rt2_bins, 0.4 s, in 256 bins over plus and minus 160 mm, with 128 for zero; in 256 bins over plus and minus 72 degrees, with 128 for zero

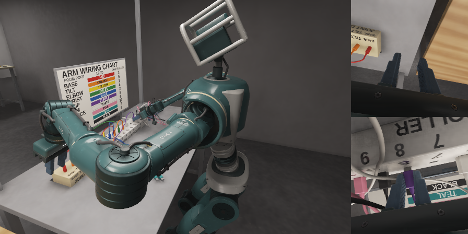R 586 -297 74, 85 1 -53, -1 100 0, 15. L 445 410 213, 34 0 -94, 0 100 0, 30. Base. Camera -63 753 598, 30 -87 -39, -94 -33 3

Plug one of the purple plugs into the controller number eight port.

0 126 127 118 128 128 128 254 128 128 128 128 128 128 186 128 128 128
